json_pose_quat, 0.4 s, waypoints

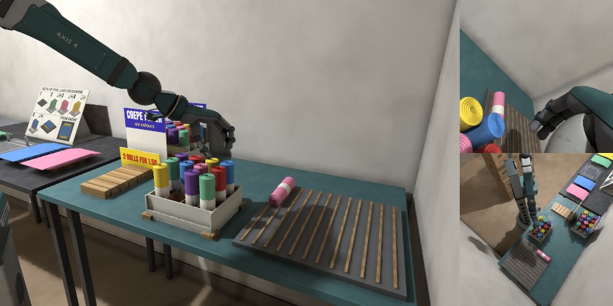R -58 -604 196, -28 -29 -91, 11 -96 28, 45, tips 15 17 125, 22 77 125, 4 77 125. Base. Camera -713 -279 432, 83 -46 -32, -48 -88 0
{"arm": {"position": [-0.058, -0.604, 0.196], "rotation": [0.146, 0.978, 0.032, -0.149], "gripper": 0.045, "thumb": [0.015, 0.017, 0.125], "index": [0.022, 0.077, 0.125], "middle": [0.004, 0.077, 0.125]}, "base": [0.000, 0.000, 0.000]}

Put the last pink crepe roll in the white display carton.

{"arm": {"position": [-0.071, -0.661, 0.195], "rotation": [0.124, 0.981, -0.148, 0.023], "gripper": 0.046, "thumb": [0.015, 0.016, 0.125]}}
